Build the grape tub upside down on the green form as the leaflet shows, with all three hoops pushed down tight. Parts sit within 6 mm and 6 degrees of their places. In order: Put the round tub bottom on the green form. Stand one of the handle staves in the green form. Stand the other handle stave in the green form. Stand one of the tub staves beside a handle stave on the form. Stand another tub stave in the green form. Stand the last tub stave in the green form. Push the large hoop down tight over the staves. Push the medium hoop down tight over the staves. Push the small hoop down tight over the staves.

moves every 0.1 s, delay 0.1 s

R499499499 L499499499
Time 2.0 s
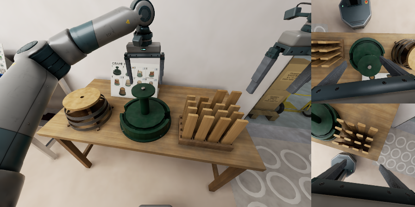C542 R598560330500600500600500499128e637484255 L490577372500600500400500501128e417536337 E500542

R499497499 L499497499
R499491499e499493503 L499492499e501494500
R499484499e499485503 L499484498e501486500
R499475499e499477503 L499475498e501478500
R499468498e498472502 L499468498e502472500
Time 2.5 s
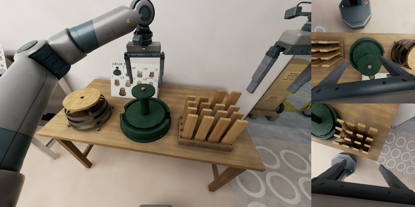C542 R598560330500600500600500499128e637484254 L490577372500600500400500501128e417536337 E500542

R499466498e498470502 L499466499e502470500
R498466499e498470502 L499467499e502470500
R498470499e499471503 L499471499e501473500
R499470499e499471503 L499471499e501473500
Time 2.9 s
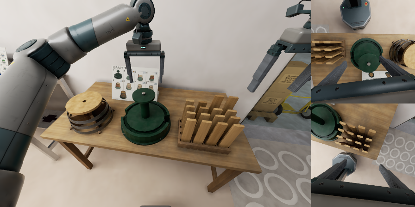C542 R598558330500600500600500499128e637484254 L490575372500600500400500501128e417535337 E500542

R499471499e499471503 L499471499e501473501
R499471498e499471503 L499471499e501473501
R499471498e499471503 L499471498e501473501
R499470498e499471503 L499471498e501472500
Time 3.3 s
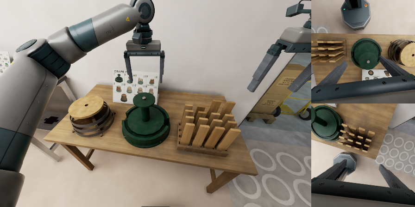C542 R598558330500600500600500499128e637484254 L490575372500600500400500501128e417535337 E500542

R499470499e499472504 L499471499e501472500
R498472499e499473504 L499473499e501474501
R498478499e500475505 L499477499e500477501
R499485499e500482505 L499485499
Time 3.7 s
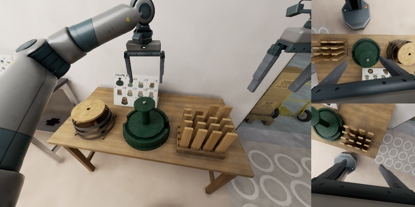C542 R598558330500600500600500499128e637484254 L490575372500600500400500501128e417535337 E500542

R499492499
hold
hold
L498498498
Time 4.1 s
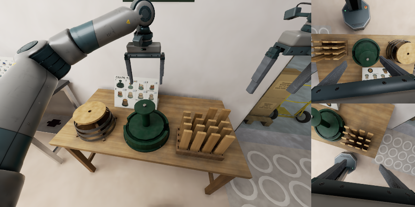C542 R598560330500600500600500499128e637484254 L490577372500600500400500501128e417536337 E500542

L498498498
hold
hold
B502504500
B508512500
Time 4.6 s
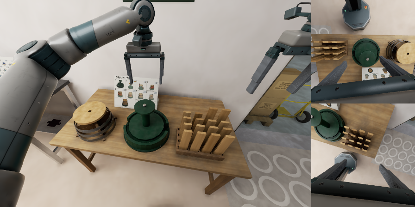C542 R598560330500600500600500499128e637484254 L490577372500600500400500501128e417536337 E500542

B515523499
B521534499
B526543499
B530549499
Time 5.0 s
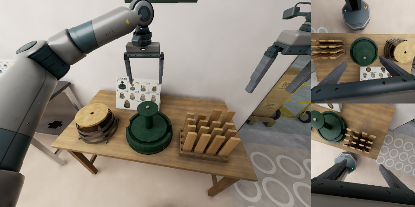C542 R596560331499600500600501499128e634484256 L488577372499600500400499501128e414536338 E500542

B532552499
B532553499
B531552498
R501499497 B529548498
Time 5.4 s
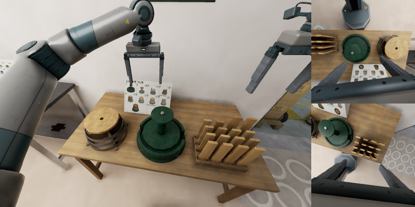C542 R597560330500600500600500499128e638484254 L489577372500600500400500501128e417536336 E500542

B526541499
B521533500
B515524500
B508513500
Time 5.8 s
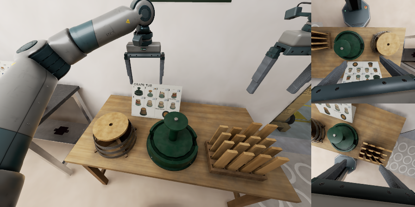C542 R598560329500600500600500499128e639484253 L490577371500600500400500501128e418536336 E500542

hold
hold
hold
hold
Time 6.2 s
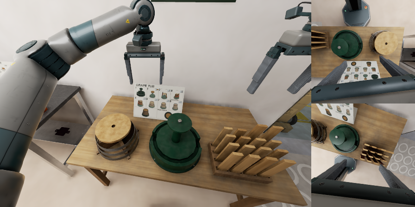C542 R598560329500600500600500499128e638484254 L490577371500600500400500501128e417536337 E500542

hold
hold
hold
hold
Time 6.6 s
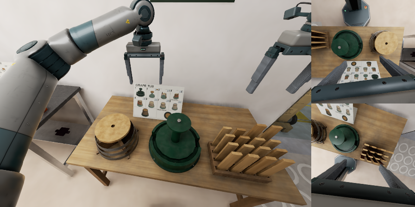C542 R597560330500600500600500499128e637484254 L489577372500600500400500501128e417536337 E500542

hold
hold
hold
hold
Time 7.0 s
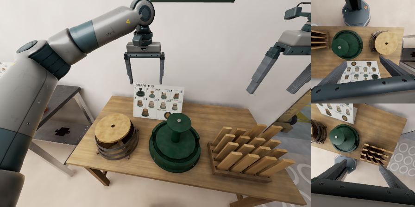C542 R598560330500600500600500499128e637484254 L490577372500600500400500501128e416536337 E500542

hold
hold
hold
hold
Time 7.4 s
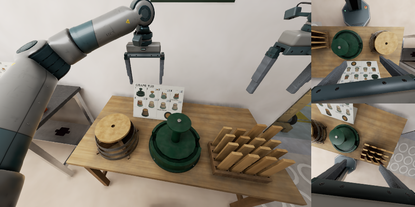C542 R597560330500600500600500499128e637484254 L490577372500600500400500501128e417536337 E500542

hold
R498498498 L498498498
R498498497 L498498497
R498498497
hold
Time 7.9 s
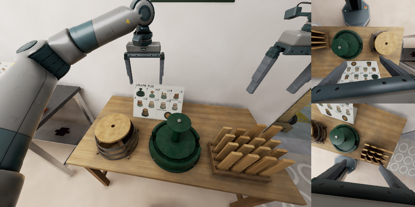C542 R597560330500600500600500499128e637484254 L489577371500600500400500501128e416536337 E500542

hold
hold
E499501
E494513
E486530
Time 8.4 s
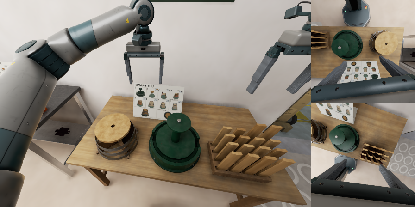C542 R597560330500600500600500500128e637484254 L489576371500600500400500500128e416536336 E500542

E481541
E484535
hold
hold
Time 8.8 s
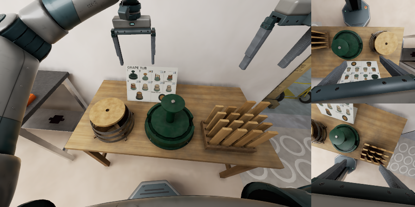C551 R590557338500600500600500507128e635481266 L479574372500600500400500494128e409533332 E496551

hold
hold
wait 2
R504502494502501510460 L490505498500488500460e489490494
R509507491505501519460 L480510497500475500460e480480489
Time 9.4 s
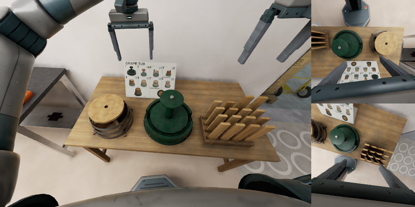C552 R589556339500600500600500507128e635481267 L478573372500600500400500493128e408532332 E495552

R510514491507500529469e559569468 L473514496500465500469e472483486
R509518493508499533500 L472515495500461500500e470492486
R504521497509498534500 L470516496500460500500
R494520502510497534500 L470517497500462500500
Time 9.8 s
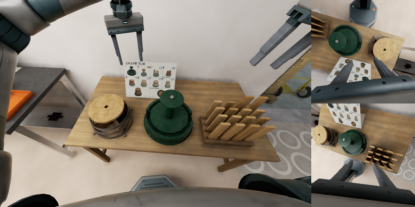C552 R592560337475597506597525508080e651499258 L472577371500600500407499462080e401528328 E495552

R486518505510495532500 L471516498500465500500
R479516506510494531500 L473515497500467500500
R478514506511494531500e511621507 L474513496500468500500e488505496
R478510506513495532500e500626507 L474514496500467500500e481506491
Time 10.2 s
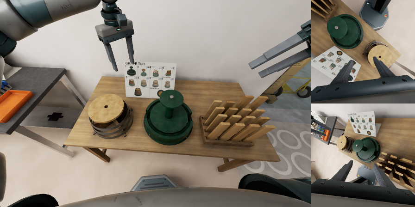C552 R590566338441580514581557516080e664534254 L463583371500600500430499429080e392529325 E495552

R479506506515496532500e489622506 L474515496501466500500
R480503507516496532500e481611501 L473515496501465499500
R472507507514493526500e480581507 L472516496500464499500
R461514507511489516500e483545520 L469517496500462500500
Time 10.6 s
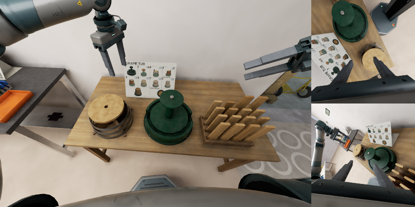C552 R583569341417552521556577531080e662574255 L455587370500600500461500408080e385531321 E495552

R450521507508484506500e486521534 L468518496500460500500
R444521506506482499500e486507547 L469517497500460500500
R443517504506481496500e482508554 L471517496500462500500
R444513502507481494500 L473515496500464500500
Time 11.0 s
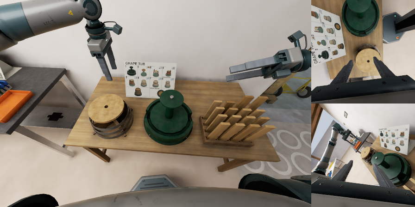C552 R570575344408538512539580546080e657586264 L445593370500600500503500400080e378533317 E495552

R444511500507480493500 L474514496500464500500
R440507498509478490500 L471516495500462500500
R435504497511477487500 L468518496500459500500
R430501497514475484500 L465520496500455500500
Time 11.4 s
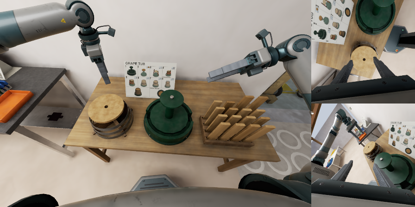C552 R552579344411544495533573560080e648591283 L437598369500600500542500409080e372536313 E495552

R427498495517472479500 L463521496501452500500
R427494494520471475500 L461522495501449500500
R432490493524470469500 L461523495500448500500
R438487493527470465500 L461522495500448500500
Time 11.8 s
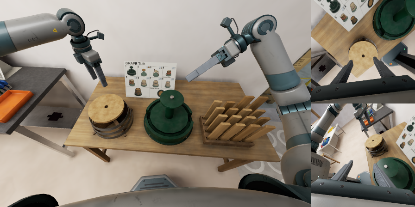C552 R530579344426564479525556579080e629588312 L426605368500600500581500442080e365539307 E495552

R437487495525474467500e412425571 L460522495500446500500
R432491497520480473500e422416553 L457524494500443500500
R429505502514487479500e434417536 L456525494501441500500e487507486
R431522507511492483500e436434526 L456526494501439500500e482516479
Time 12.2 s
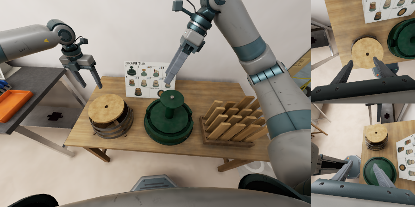C552 R509576342460590481513526596080e602567337 L414613366500600499600500498080e359543301 E495552

R436539513508495486500e437464519 L457527495501439500500e483518479
R441551518507497488500 L458529495500438500500
R444559520506499490500 L462535496500439501500
R446563521506500491500 L467543497500440501500
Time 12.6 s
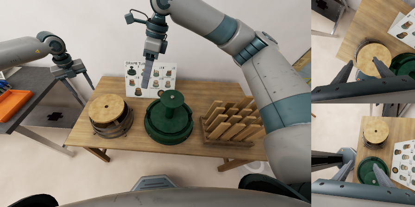C552 R488585346479597488508514599080e581550345 L400621366501600500579499561080e353548294 E495552

R448564520507500491500 L476547497500446501500
R448564520507500491500 L485547497500455500500
R451564519506500492500 L493541498500466500500
R454564517505500493500 L497532499500476500500
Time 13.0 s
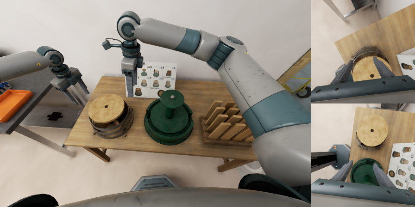C552 R471605353491599494508507599080e560555346 L391636365500600500530500595080e351554290 E495552

R463565514504500494500 L500520499501486501500
R472565511504500496500e459528491 L501510499501493501500
R482563507503500498500
R491557503 L502499499500499500500
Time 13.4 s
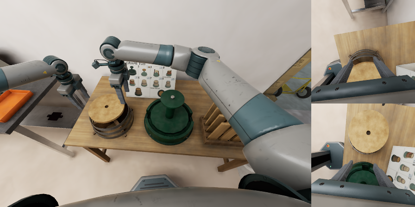C552 R458626358500600498508502600080e542563344 L390645365500600500509500600080e352558290 E495552

R496547501
R499535500
R500522499
hold
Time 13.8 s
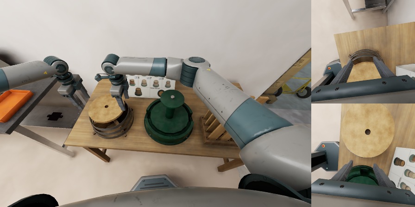C552 R455642360501600500508500600080e539571342 L390645365500600500508500600080e352558291 E495552

hold
hold
hold
hold
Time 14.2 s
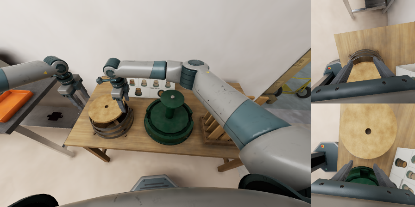C552 R455645359500600500508500600080e539573342 L390645365500600500508500600080e352558291 E495552

hold
R502499499 L502499499
R503499500 L503499499
hold
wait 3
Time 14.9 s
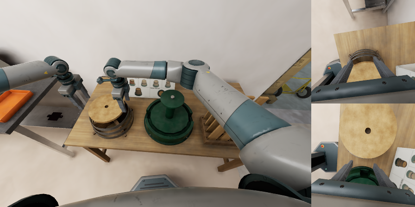C552 R455645360500600500508500600080e539573342 L390645365500600500508500600080e352558291 E495552

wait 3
R501511499 L502510499e503502504
R500523498 L502522499
R500530498 L502529499
R499528499 L502528499
R495518500 L506518499
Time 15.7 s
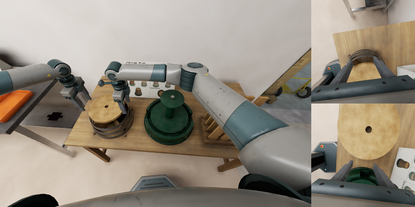C552 R455650359500600500508500600080e538577341 L391650365500600500508500600080e353560292 E495552

R490510499 L511509498
R486503499 L515503498
R486498499 L516498498
R490486500 L513486499
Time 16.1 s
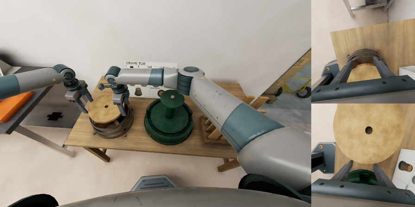C552 R452655359500600500508500600080e535579340 L393655365500600500508500600080e354562293 E495552

R494471499 L510471499
R499452499e500472507 L515453499
R507440498 L523442498
R524439497 L540440498
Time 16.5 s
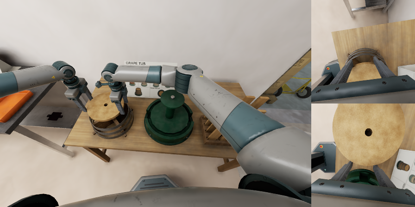C552 R452649360502600500508500600081e534576340 L394649364499600500508500600080e354559293 E495552

R542445497 L558445498
R559453497 L576452499e524480532
R570459497 L587458499
R576463497 L594464498
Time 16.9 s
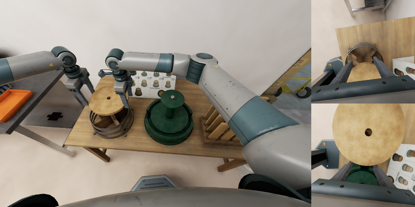C552 R465633360502600501508499600081e548567345 L407633364498600500508500600080e357553297 E495552

R579467496 L596469497
R581472496e580487495 L597475497e550487547
R582479496 L599481497
R584487496 L600488498
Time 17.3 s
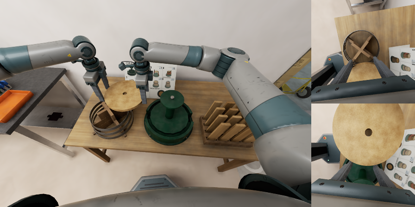C552 R490624359501600501508499600081e573563345 L433623364498600500508500600081e369548310 E495552

R585493497 L601493498
R585497497 L601497498
R585499497 L600499497
R580499497e570499464 L595499497501500497500
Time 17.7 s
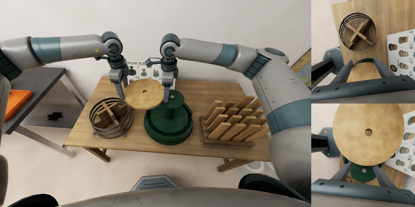C552 R519621359501600501508499600081e600561338 L461621364497600500508501600081e388546324 E495552

R573499497e561497464 L588499497
R561500497e550498467 L576500497
R547502497500500501500e538498473 L562502497
R528507498e523504482 L544506498
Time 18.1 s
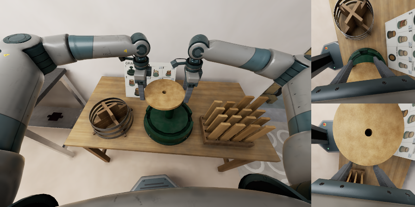C552 R544622359501600500508500600081e621561326 L486622363497600500508501600081e408547333 E495552

R512510499e512507490 L528510498
R501508499e503505497 L516508499
Re499505500
L509500498
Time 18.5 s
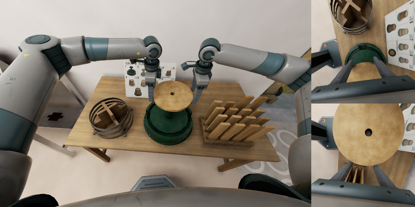C552 R553625359502600500508500600081e628561321 L495625363498600500508500600081e417549335 E495552

hold
hold
hold
hold
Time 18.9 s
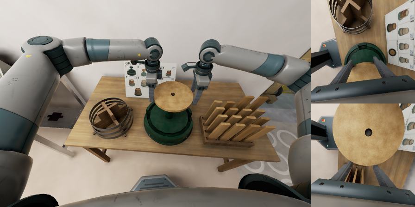C552 R554626359502600500509499600081e628562320 L496626363498600500508500600081e417550335 E495552

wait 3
R490498499 L505497498
R488499499 L504498498
R488503499 L504502498
R489506499 L505507498
